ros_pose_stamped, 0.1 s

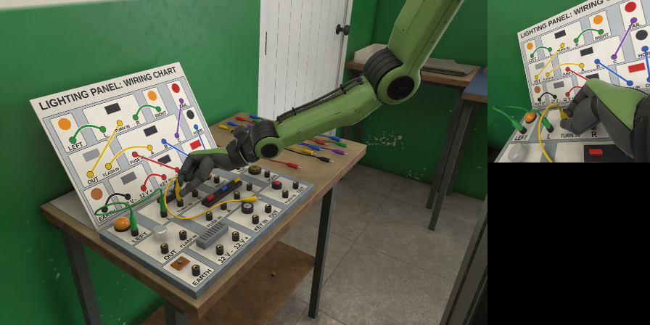R 570 -290 879, 65 44 -62, 57 -82 1, 0, tips 17 35 124, 17 57 127, 6 45 63, -10 43 56. Camera 551 445 1332, -15 -87 -47, -99 16 1
pose: {position: {x: 0.5702, y: -0.2904, z: 0.8791}, orientation: {x: -0.859, y: -0.269, z: -0.417, w: 0.125}}
gripper: {position: 0.0004}
thumb: {thumb_x: 0.0175, thumb_y: 0.0354, thumb_z: 0.1243}
index: {index_x: 0.0172, index_y: 0.0567, index_z: 0.1266}
middle: {middle_x: 0.0064, middle_y: 0.0449, middle_z: 0.0628}
ring: {ring_x: -0.0100, ring_y: 0.0428, ring_z: 0.0557}

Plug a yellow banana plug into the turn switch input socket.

pose: {position: {x: 0.5694, y: -0.2899, z: 0.8715}, orientation: {x: -0.861, y: -0.267, z: -0.415, w: 0.125}}
gripper: {position: 0.0000}
thumb: {thumb_x: 0.0194, thumb_y: 0.0574, thumb_z: 0.1157}
index: {index_x: 0.0204, index_y: 0.0337, index_z: 0.1160}
middle: {middle_x: 0.0064, middle_y: 0.0449, middle_z: 0.0627}
ring: {ring_x: -0.0099, ring_y: 0.0428, ring_z: 0.0557}
